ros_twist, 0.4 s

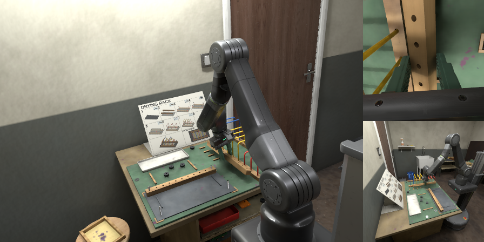R 554 -118 60, 1 -22 -98, -2 98 -22, 35. Base. Camera -362 469 690, 86 -35 -37, -41 -91 -10

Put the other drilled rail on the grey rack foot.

twist: {linear: {x: 0.001, y: 0.000, z: 0.003}, angular: {x: 0.00, y: 0.00, z: 0.00}}
gripper: {position: 0.025}
cmd_vel: {linear: {x: 0.000, y: 0.000}, angular: {z: 0.000}}
